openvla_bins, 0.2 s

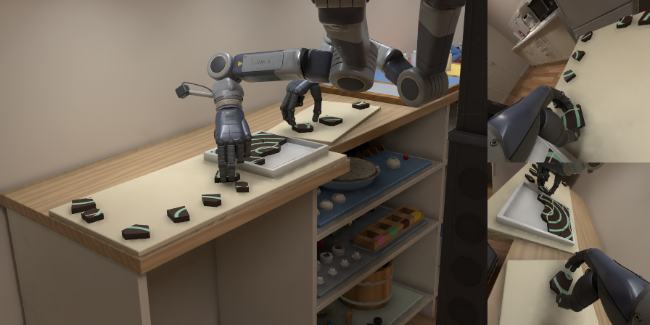R 161 -118 1758, 2 94 33, -92 14 -37, 55, tips 15 12 124, 24 82 126, 7 82 126, -10 40 66, -21 39 60. L -37 22 1438, 4 95 32, -9 -32 94, 39, tips 15 -18 124, 23 -72 125, 6 -72 125, -10 -40 60, -21 -39 54. Base. Camera 532, -4 -94 -34

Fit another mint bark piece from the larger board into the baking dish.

128 128 128 128 128 128 147 128 128 128 128 128 128 128 128 128 128 128 128 128 128 128 128 128 128 128 128 128 63 128 128 128 128 127 129 128 128 128 128 127 127 127 127 127 128 128 128
